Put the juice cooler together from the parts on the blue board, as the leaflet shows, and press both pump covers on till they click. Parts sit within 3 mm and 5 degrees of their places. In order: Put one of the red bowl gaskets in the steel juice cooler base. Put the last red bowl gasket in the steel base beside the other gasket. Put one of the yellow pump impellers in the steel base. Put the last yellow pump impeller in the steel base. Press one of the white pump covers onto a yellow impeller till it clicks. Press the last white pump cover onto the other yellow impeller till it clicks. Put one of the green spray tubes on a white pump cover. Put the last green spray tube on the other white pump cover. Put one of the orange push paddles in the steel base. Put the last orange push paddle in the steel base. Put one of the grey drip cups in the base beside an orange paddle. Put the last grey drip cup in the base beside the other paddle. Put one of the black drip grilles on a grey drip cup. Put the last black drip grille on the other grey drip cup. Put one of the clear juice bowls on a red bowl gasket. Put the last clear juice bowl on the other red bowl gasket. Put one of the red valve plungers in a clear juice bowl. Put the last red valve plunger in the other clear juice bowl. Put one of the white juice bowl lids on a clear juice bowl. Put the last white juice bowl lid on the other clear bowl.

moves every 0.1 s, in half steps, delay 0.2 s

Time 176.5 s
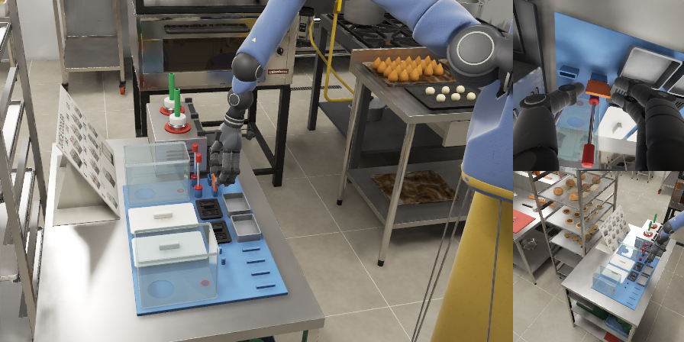C531 R485730628479597492544502410051t500463676i515537678m485536678e554560682

Rt500504500i500496500m500496500
Rt500507500i500494500m500494500
Rt500503500i500498500m500497500
Rt500502500i500498500m500497500
Rt500499500i500496500m500499500
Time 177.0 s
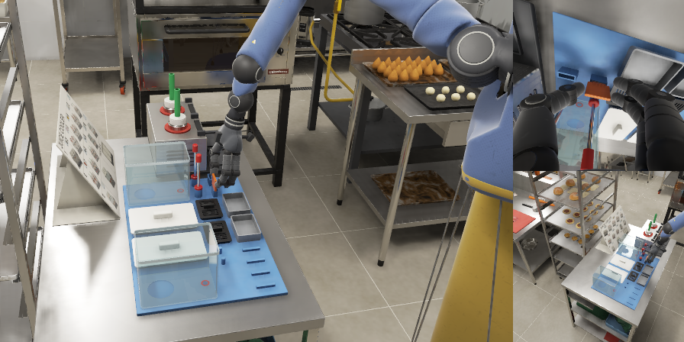C531 R485730628478597492544502410044t500467676i515533678m485533678e554560682

hold
Ri500496500
Rt500501500i500501500m500498500
Rt500504499i500499499m500496499
R503494500t500507498i500497499m500494498
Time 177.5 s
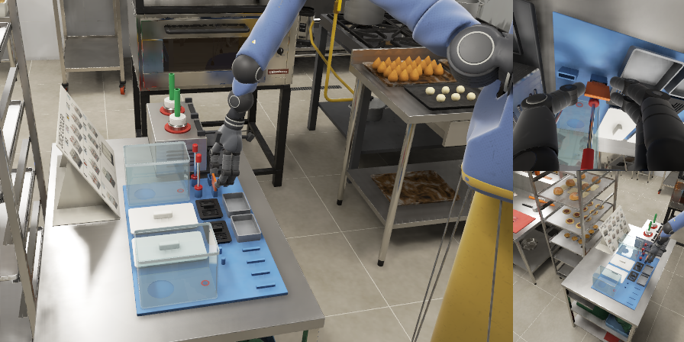C531 R484730628478597492544502410043t500466676i515529678m485533678e554560682

R503476500t500508498i500496499m500493498
R503456500i500496500
R504444510t500506499m500492499
R505442525
R507444555t500506499m500491498e541466519
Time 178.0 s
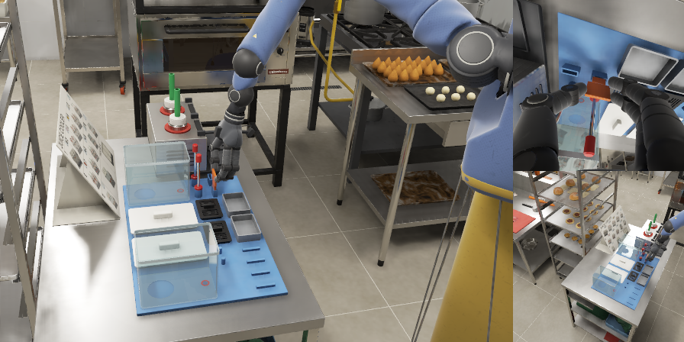C531 R485723629478597492544503410038t500469676i515525677m485533678e558555684

R508448582500500503500i500499500m500490498
R508452599
R506456603499500501500
R499468605497500503500
R491480605
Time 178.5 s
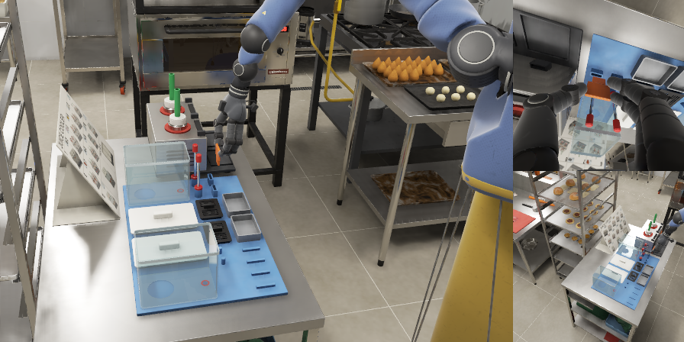C531 R486709650477597492544503410037t500469676i515523677m485532678e573543689

R479490605500500503500
R472496600
R470504575500502503500
R470512546
R473518518
